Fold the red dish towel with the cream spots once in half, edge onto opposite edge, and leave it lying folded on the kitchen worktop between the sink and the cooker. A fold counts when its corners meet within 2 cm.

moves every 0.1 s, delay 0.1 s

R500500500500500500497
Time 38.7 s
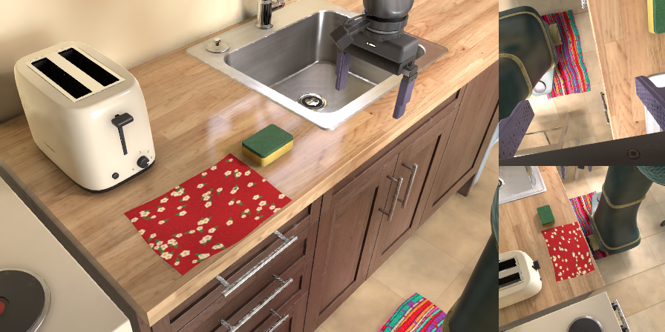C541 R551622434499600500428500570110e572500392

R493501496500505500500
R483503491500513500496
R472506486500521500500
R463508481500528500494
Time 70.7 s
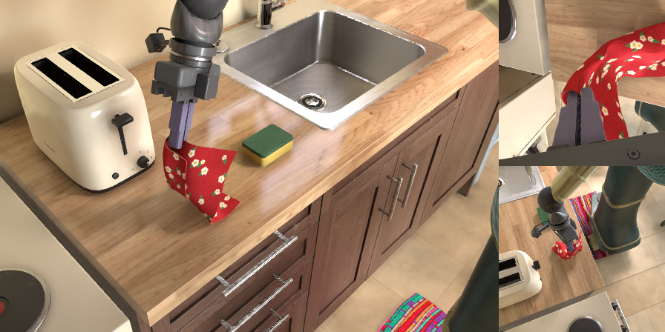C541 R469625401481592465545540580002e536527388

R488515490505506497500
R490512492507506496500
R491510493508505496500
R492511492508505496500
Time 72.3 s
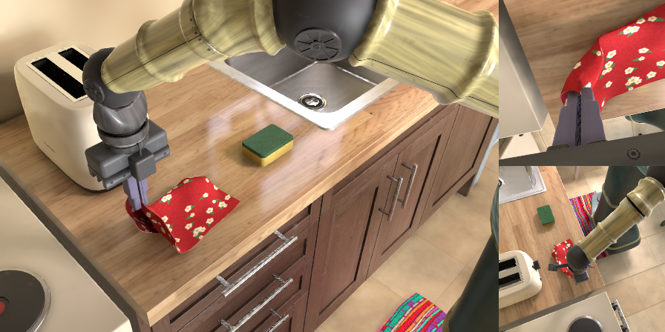C541 R456643390499600500571501571002e518546360

hold
hold
hold
R499484499504500496500
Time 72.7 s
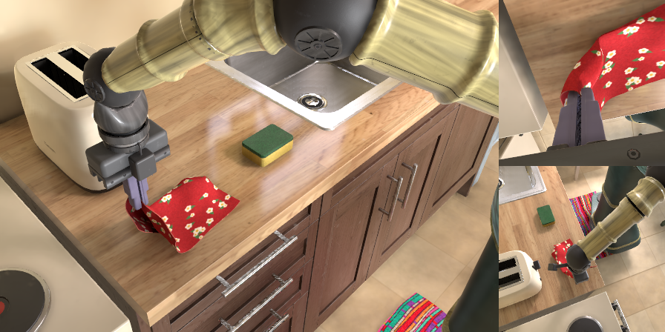C541 R456643389499600500571501571002e518546360

R498468499507500492500
R497461497508500491500
R499463499508501492500
R502465503503502497500
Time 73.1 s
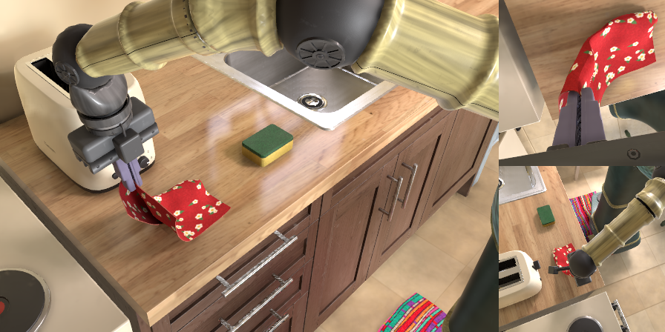C541 R455630389509599509570487570002e518545356

R505467508498503501500
R507467510496503504500
R508468511496505504500
R510472515497514504500
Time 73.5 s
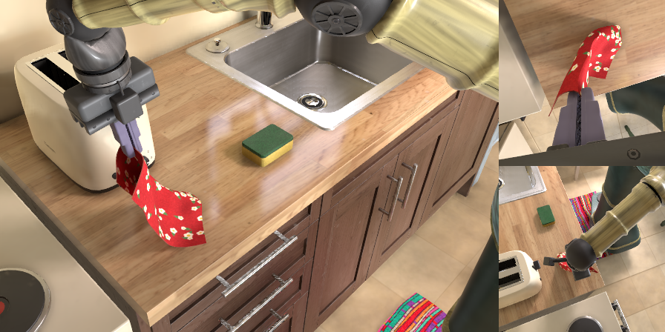C541 R458614393507600506574491566002e523535358

R513475521497524505500
R515477524497529505500
R515478526497530506500
R512486532498532510500
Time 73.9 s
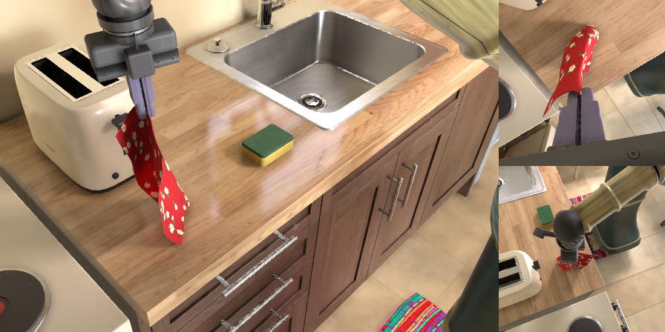C541 R463604403501600500594499533002e528527363

R509495539498534514500
R509499543500534516500e512485509
R509499544502534517500e511487504
R509499543504535517500
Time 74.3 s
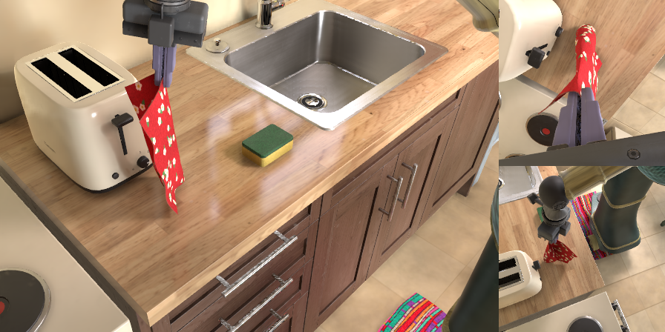C541 R467603420479598504596521483002e533521367

R509498543506535516500
R508498543508534515500
R506499542509533513500
R498500538507525507500
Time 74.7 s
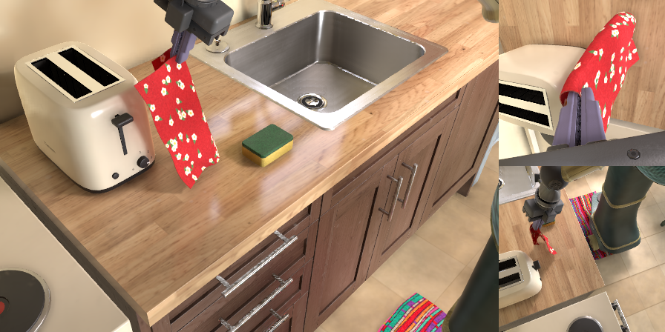C541 R470602437466591524573542446002e535519366

R487500533504516502500
R481501532501512500500
R483503528500511500500
R493508513
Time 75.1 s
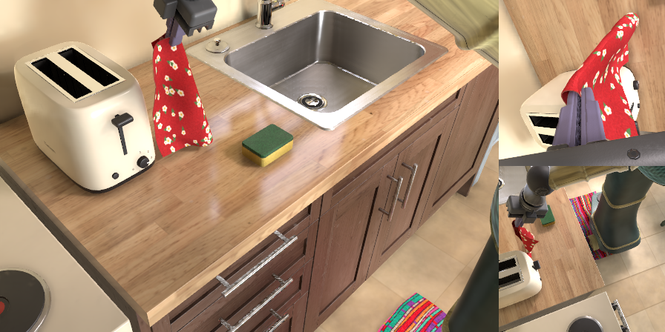C541 R464603453472589536555546430002e526533370

R502513496
R511513482501499501500
R516511474
R519510471500498500500
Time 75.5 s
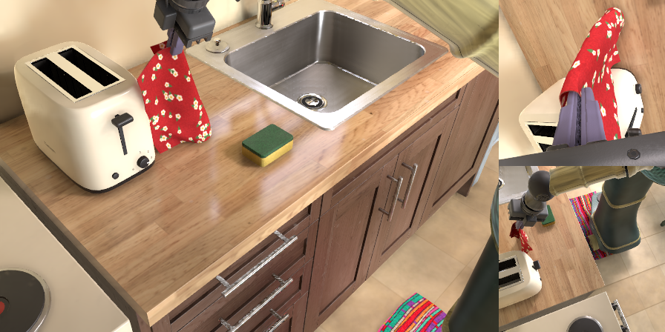C541 R466608449471588537554547430002e526532368

R518510472
R516511476500498499500
R513512479
R512512481499499500500
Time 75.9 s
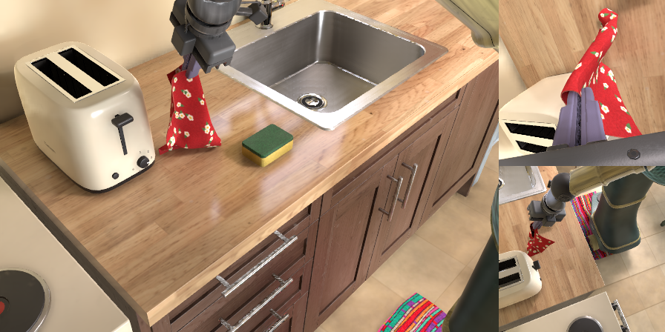C541 R474613437470588537556547432002e531523359

R512514481499499500500
R514519479500498500500
R515525476
R516529475500499500500
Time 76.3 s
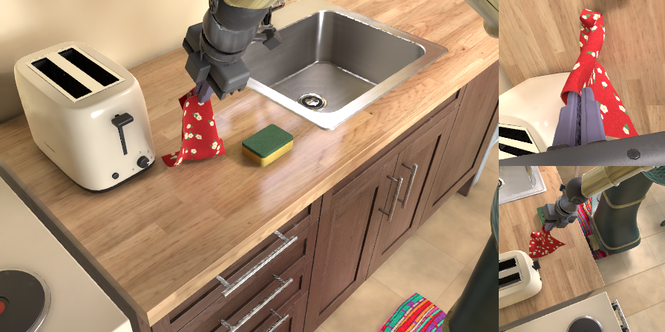C541 R480622428469588536557547433002e534519358

R515529476499498500500
R515526478499498499500
R514524481498499498500
R512524481498499498500
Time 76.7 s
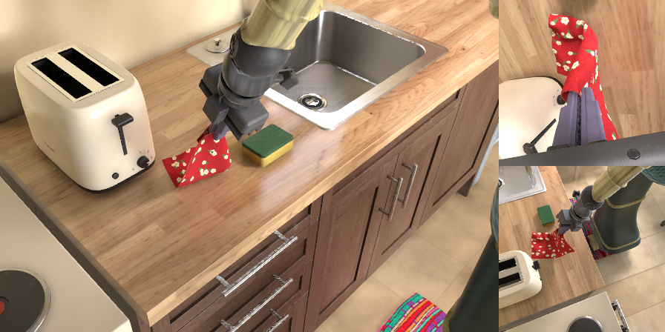C541 R486632419469589535559546434002e536517364

R512524480498499498500
R512522481498499499500e507502532
R511520483498498499500e505505531
R507512490e503504518
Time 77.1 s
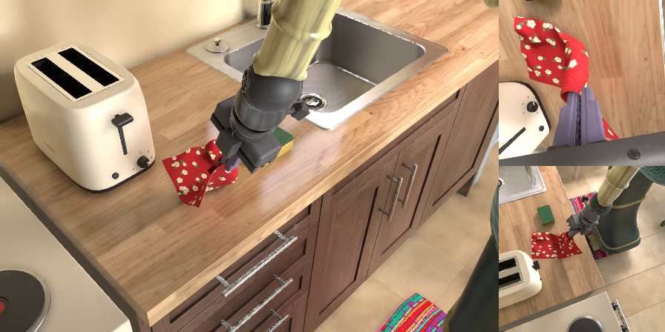C541 R491642411471590532561543434002e538518374

R502505495e501502505
R500500498499500500500
R500499500
hold
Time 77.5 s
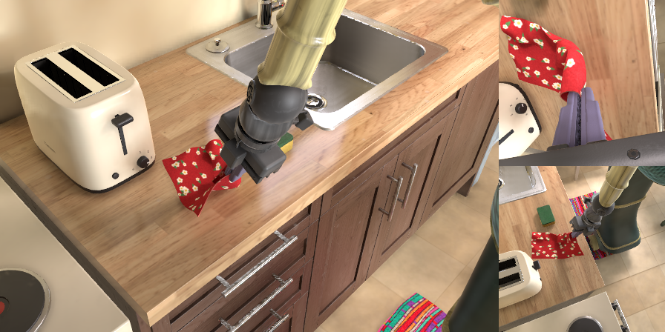C541 R492644409471591531562542434002e538519379

hold
hold
R508508490504500503500e502505515
R514515480508499507500e500512524
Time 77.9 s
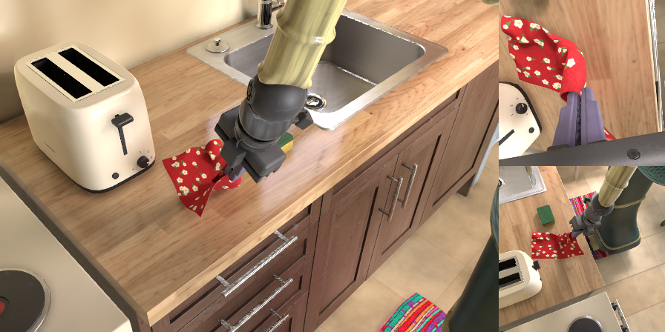C541 R492644409471590531562543434002e538519379

R514519475511498511500
R513522476512498513500
R511525478513498513500
R509526482514498513500
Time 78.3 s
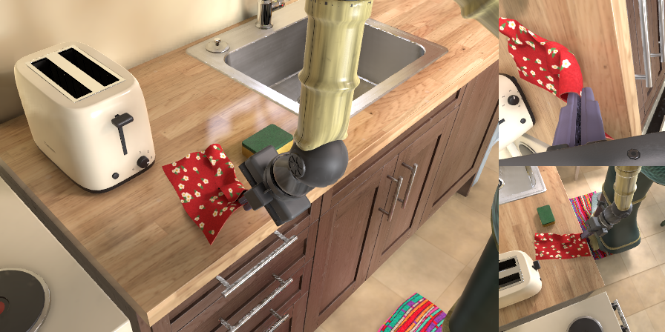C541 R500655398455577546553564445002e531533387

R507524487514499514500
R505520491514499514500
R504515495512500512500
R502511497510500510500
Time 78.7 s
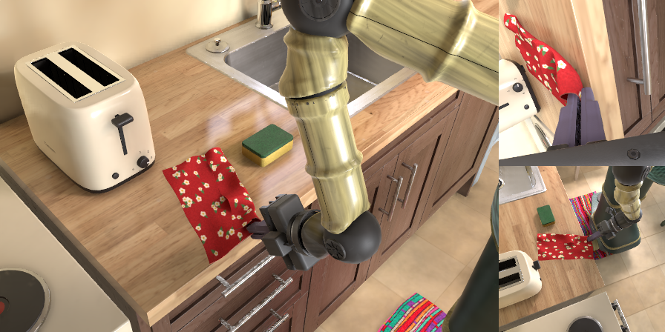C541 R502664394443559557542581458002e521552383

R501506499507500506500
hold
hold
hold
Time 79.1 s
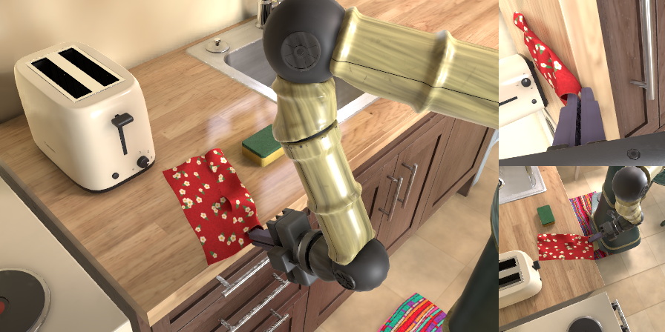C541 R502666393439550561535587465002e517564378

hold
R501501499500500500510
R501502498500500500522
R503501496
R505499493500499500510
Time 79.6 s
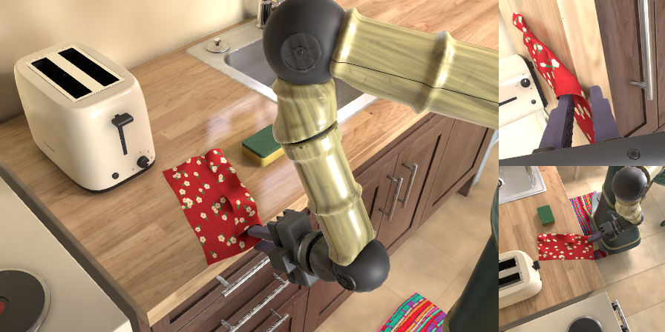C541 R503666393439550561535587465024e516565378

R508494487499499499500
R510488484497498496508
R507483487497491490500
R502481494497484485512
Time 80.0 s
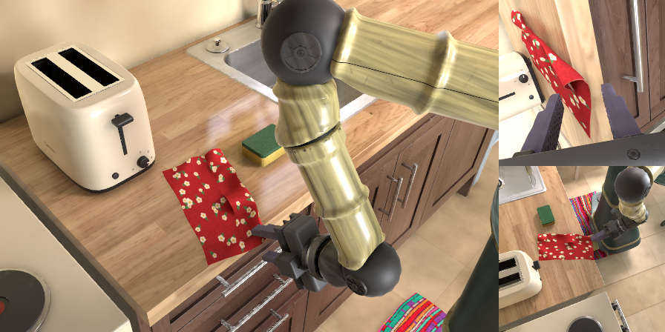C541 R506663387439554558540584464042e517558376

R498477502496479480500
R495473506495477477513e542424522
R493473509496477477500e550431530
R492476511496477478500e550445527
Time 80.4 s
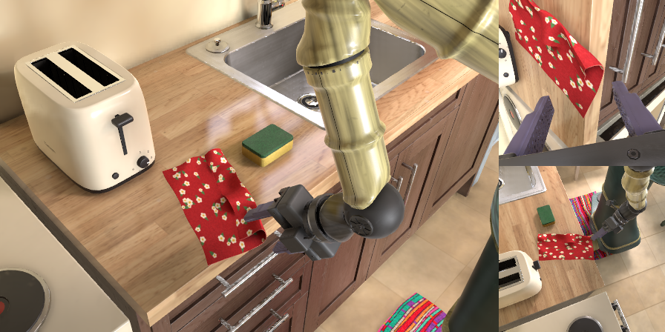C541 R505654388442572539568568475067e527536381

R490478513496478479513e544456517
R489480514496479480500e531466501
R489482514496480481500
R489484514496480481512
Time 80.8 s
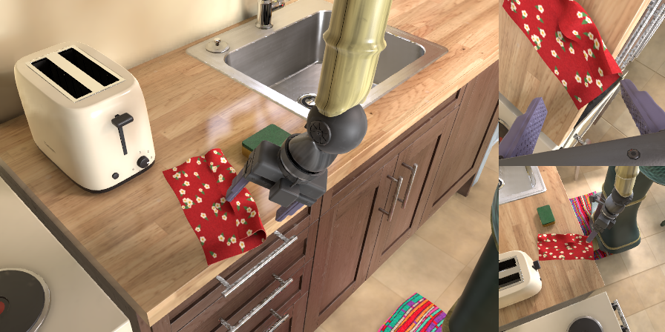C541 R501645393458589519590543499080e545516388

R489487514496479479500
R489489515496479478508
R492494513496480479500
R494498512496482482500
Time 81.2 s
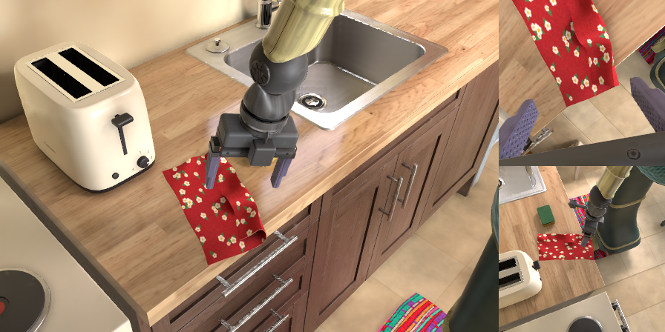C541 R496639399483598505595516527100e542514377

R498500508498488488500
hold
hold
hold
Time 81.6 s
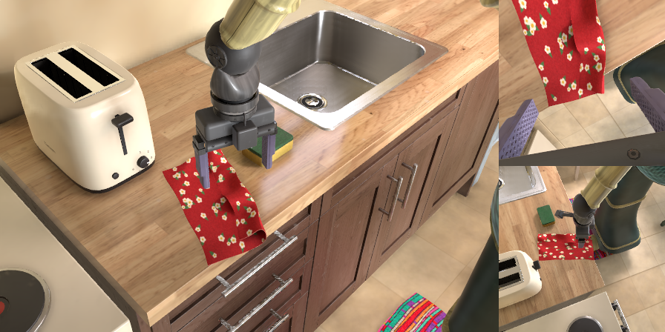C541 R494638402500600500590500544100e537519376

R491512505500500499460
R482524509501500497460
R479532511502500496460
R481533509502500496460
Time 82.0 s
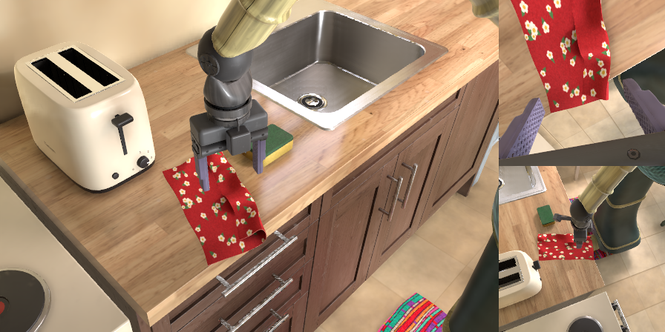C541 R491643404502600501590498544075e533525376

R487533507502500497463
R491532505502500498483
R495530503
R498525501
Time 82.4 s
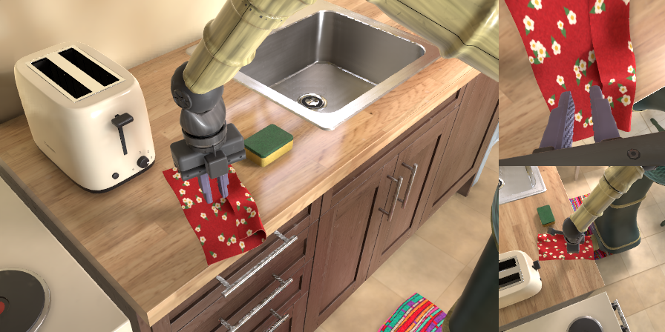C541 R484659407508600504589491544018e523543377

R500520501500500500500
R500515500500500500515
R500508499500500501500
R501504497499500503517
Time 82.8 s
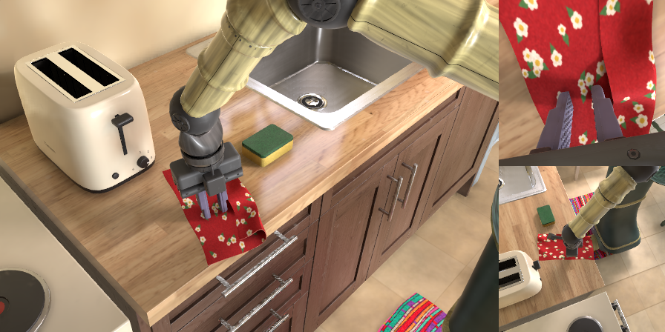C541 R484666408508600504590492544033e521547378

R502504497498500503500
R502504497498500502516
R502503496
R501504496500500500515
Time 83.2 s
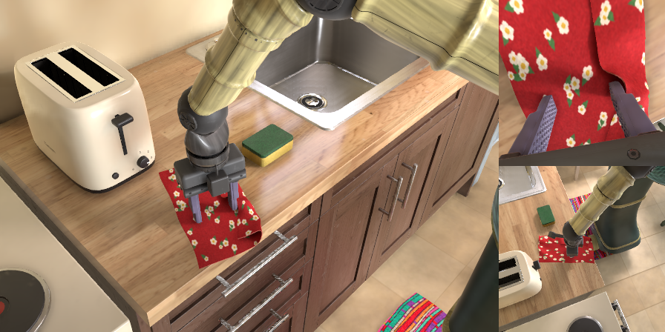C541 R484666407503600502590496544064e523545380

R502503496500500500500
R502503497500500500516
R503503497
R502503497500499499515
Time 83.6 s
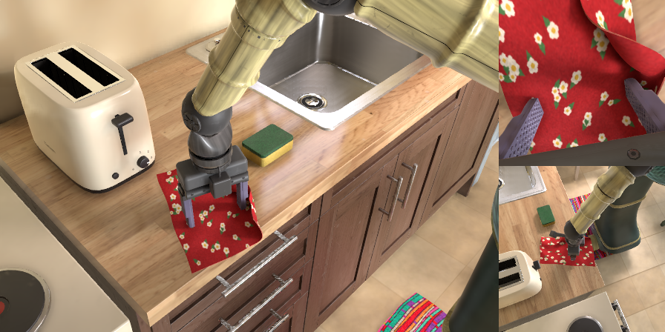C541 R485666406501600501590498543095e523544381

R502503496
R502503497500500499500
hold
hold
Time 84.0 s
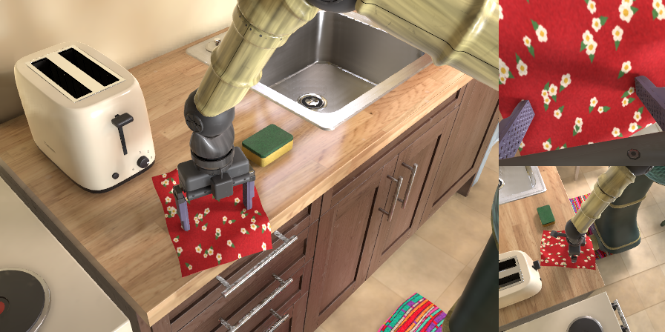C541 R485666405500600501590499543110e523544381

hold
R501503499499499499500
R500503500499498500500
R500503500500494500500
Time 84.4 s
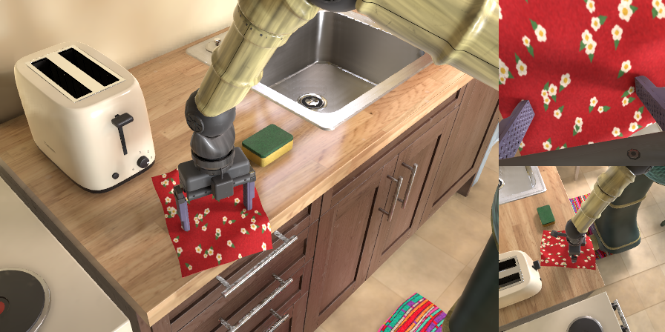C541 R485667405500600500590500543110e524544382

R499503500500489499500
R498503499500485499500
R499503499500484499500
R499503499500484499500
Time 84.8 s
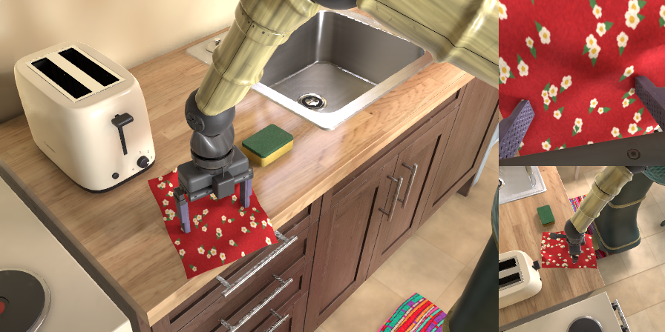C541 R484667406499600500582501558110e524544384

R498503499500484499500
R499503499500486499500
R499502500500488499500
R500497499500492499500
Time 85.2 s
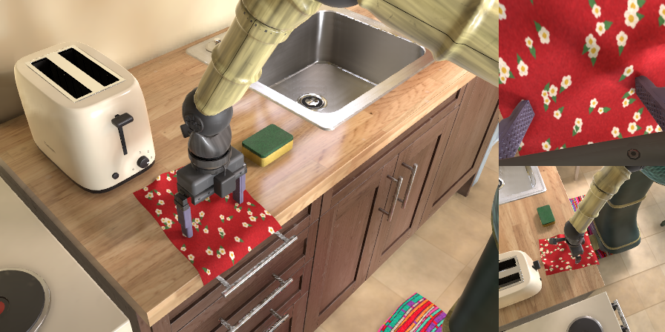C541 R483667405499600500568501573110e525544386

R502490497500495499492
R507476492500492500500
R513465486500487500482
R519464479500483500500
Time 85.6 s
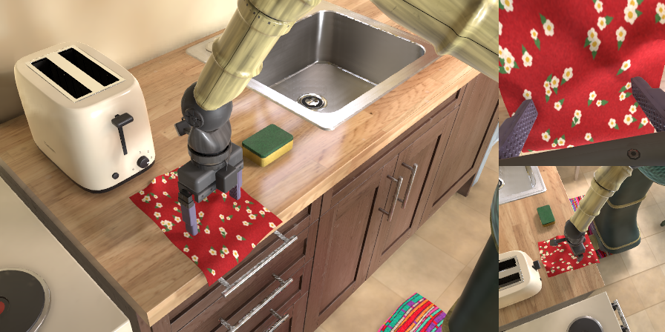C541 R485660403500600500559501581093e529535384

R521471476500483500500
R514483484500489500500
R505494494
hold
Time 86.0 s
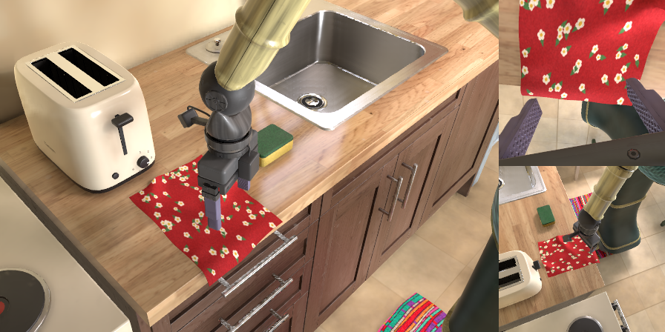C541 R492649396499600500542500591092e534526381

hold
R504502498508493501496
R508503495516485502489
R508503492519481503500e490496449
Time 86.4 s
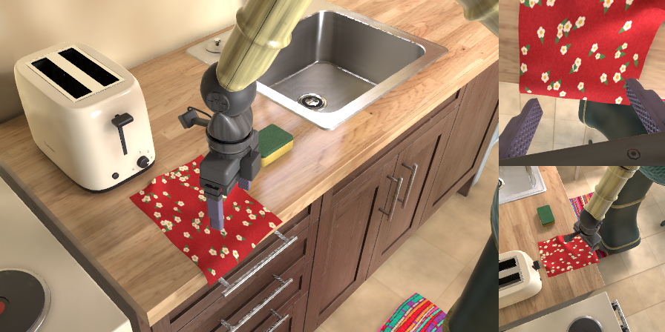C541 R493650396499600504539497592088e533525378

R507504492519480503500e489501443
R508504493518480503493
R507504492518482503500
R506504491518483503500
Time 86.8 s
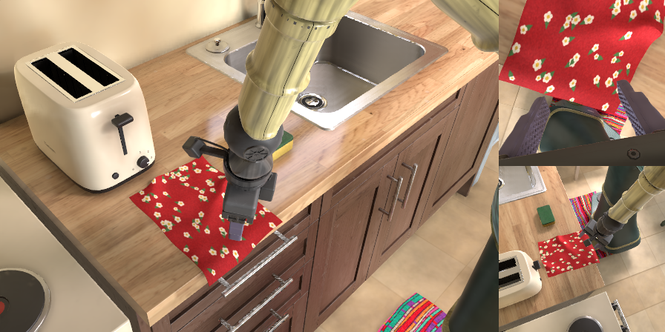C541 R496652393489595529512472595074e528525353

R506504492518482503493e495538416
R507505492520479503500e501550414
R508506490524477504500e508563413
R507507488526475505494e516575416
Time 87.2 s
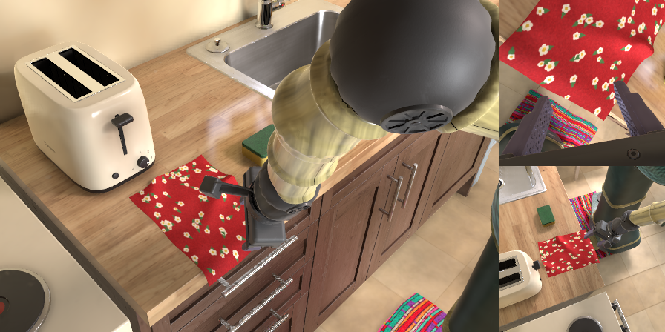C541 R500655389471581550485444582067e528547309

R507507488525475505500e522579429
R507508488524476504495e528580442
R507508489522478504500
R506507490516484503500
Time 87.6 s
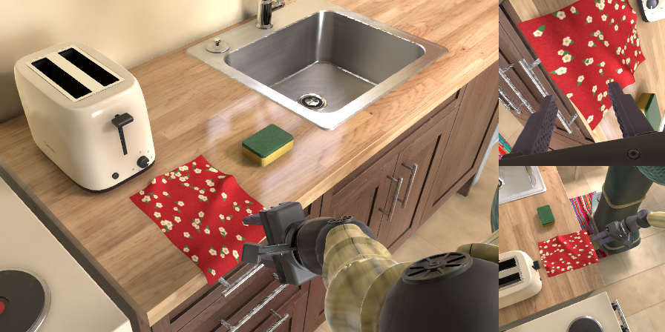C541 R503658384449561560468421552056e536572288

R503503495508492502500
hold
hold
hold
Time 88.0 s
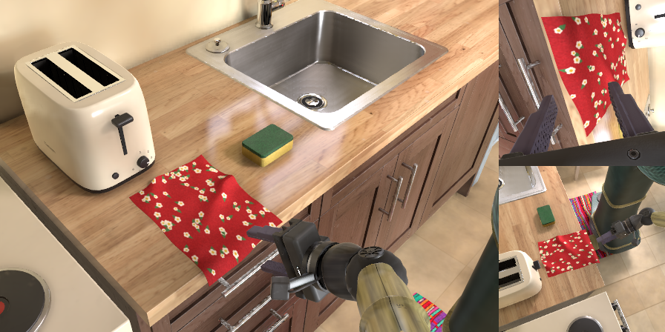C541 R504660382438550560464413535056e544589279

R491510510500500500504
R482519520
R479519523
R483514518
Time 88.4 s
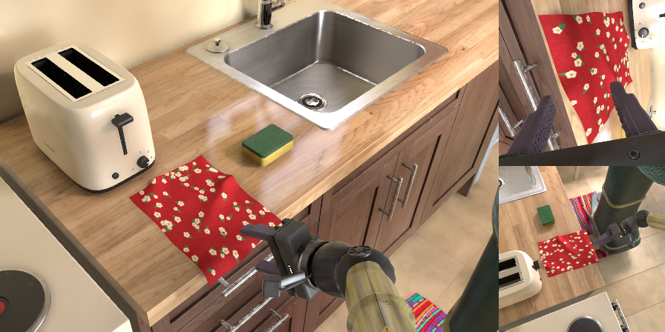C541 R500664386438550560464413535060e541593284

R489509512
R493505507500500500484
R498500502
R503497497500500500477
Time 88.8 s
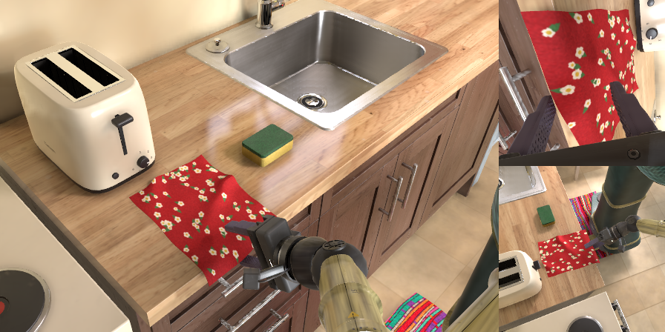C541 R495668391438550560464413535052e536597290

R505495495
R504496495500500500485
R503497496
R503498497500500500486
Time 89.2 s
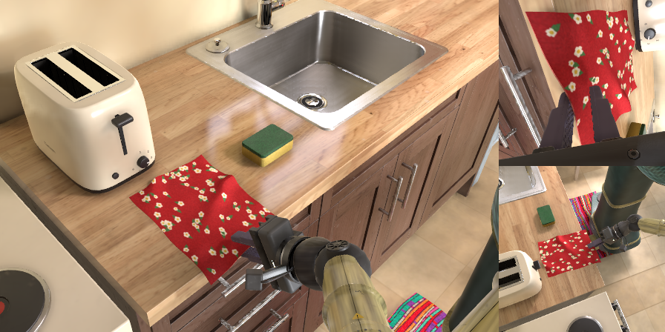C541 R496667390438550560464413535014e537596288

hold
R501499499
R501498500
R501497499
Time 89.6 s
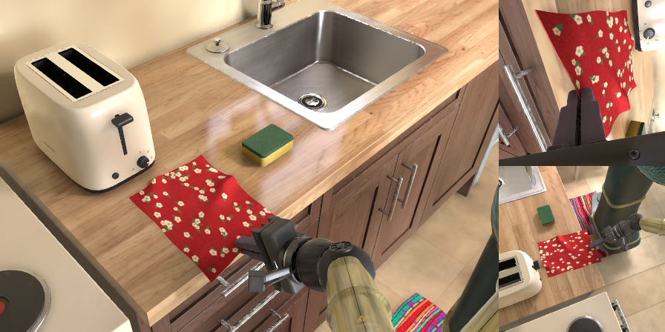C541 R497666389438550560464413535002e538595287

R501495496499503499500
R500492493497506497500
R496489488495510495500
R492489486494512495500
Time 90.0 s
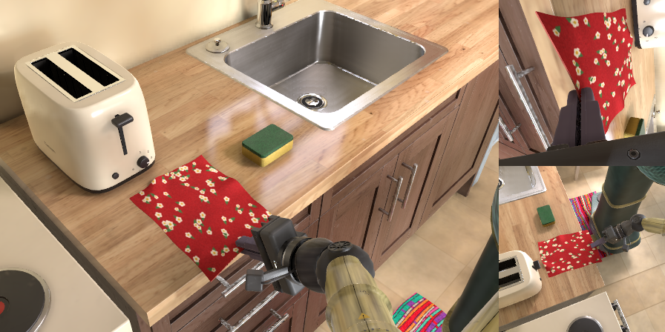C541 R497664387443553562464415539002e537585286

R493492490496508497500
R498497496
hold
hold
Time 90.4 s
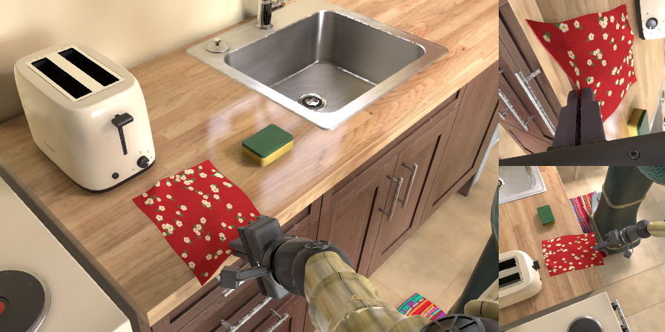C541 R495661383451558565465419547002e537577286

R490491492494511497500
R479482484488522494500
R472479482485527493500
R470480485484528493500
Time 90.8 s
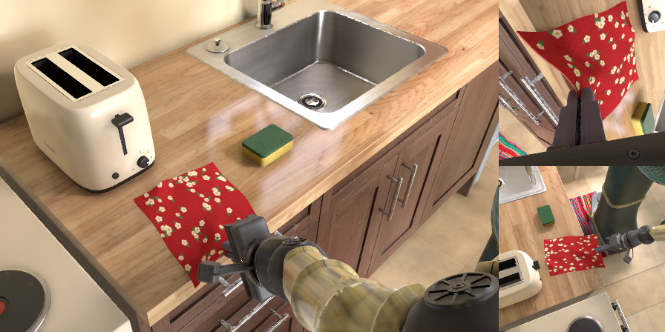C541 R489656378468568566472427562002e535559292

R467482488483529495500
R464483491483529497500
R462489496482529500500
R461495499482529502500
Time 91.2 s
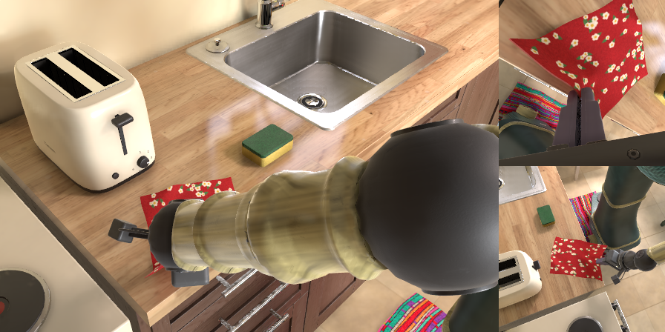C541 R474649373499584554499446584002e526551311

R461499503483527503500
R460501506484526504500
R461502508486524506500
R465502510488522506500
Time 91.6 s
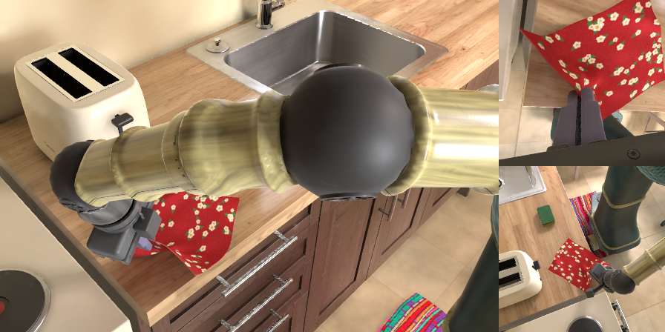C541 R457647374512595530535468588002e516560333

R478502507492514504500
hold
hold
hold
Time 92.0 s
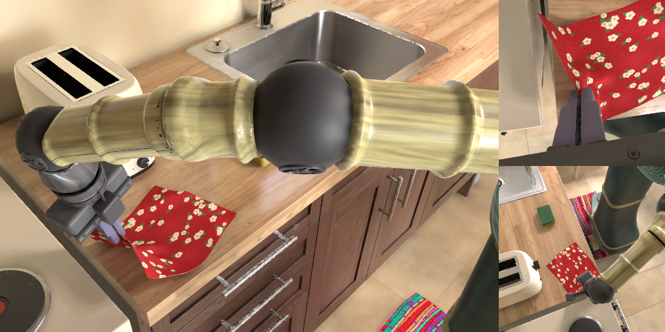C541 R449648376512597519550478584002e513565342

hold
hold
hold
R501501500
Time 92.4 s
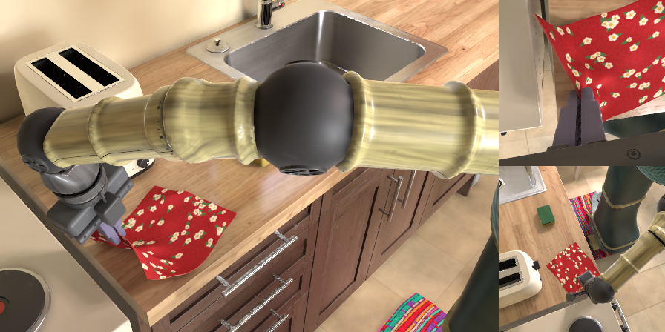C541 R450648376512597519550478584002e513565342

hold
hold
hold
R510491505495497503500
